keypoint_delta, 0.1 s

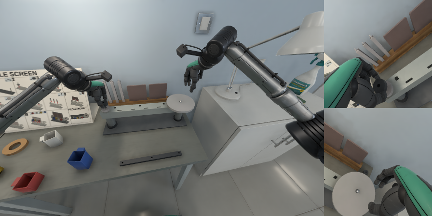R 134 251 438, 0 100 0, -12 0 99, 42, tips 15 18 124, 24 76 125, 6 76 125, -10 40 66, -21 39 60. L -263 324 394, 0 100 0, 11 0 -99, 17, tips 15 -24 124, 15 -68 125, 6 -45 63, -10 -42 56, -22 -42 51. Base. Head -8 30. Camera 493, 2 66 75, 100 -3 0

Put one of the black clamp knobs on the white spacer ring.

R500500500500500495499500504t500500500i500500500m501500500r500500500l500500500 L500501500498500516502500485t499489498i501510497m500500500r499499500l500500500
